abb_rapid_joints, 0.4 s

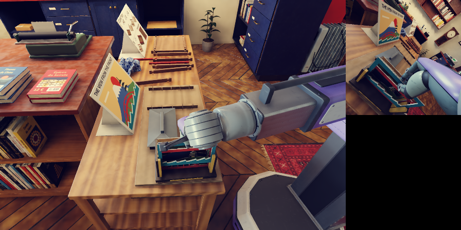R joints -2 89 106 -41 -97 92, 637 -108 192, -11 -6 -99, -7 -99 7, 0, tips 15 39 122, 20 54 121, 4 53 123, -13 52 119, -28 50 106. Torso joints 682. Base. Camera 781 266 680, -19 -71 -68, -96 27 -1
MoveAbsJ [-1.5,89.0,106.3,-40.5,-97.2,92.0], vmax, fine, tool0;
g_MoveTo 0.0;
Set_thumb [15.0,39.2,121.9];
Set_index [20.4,54.0,120.8];
Set_middle [4.0,52.5,122.9];
Set_ring [-12.6,51.6,119.0];
Set_little [-27.9,50.4,106.1];
Set_torso [682.3];
Set_base [0.0,0.0,0.0];

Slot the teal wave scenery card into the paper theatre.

MoveAbsJ [-4.0,83.3,117.2,-47.2,-96.4,96.8], vmax, fine, tool0;
g_MoveTo 0.2;
Set_thumb [15.0,41.0,121.9];
Set_index [21.1,52.0,120.2];
Set_middle [4.0,51.4,122.9];
Set_ring [-12.5,51.3,118.8];
Set_little [-27.9,50.3,106.1];
Set_base [0.0,0.1,0.0];
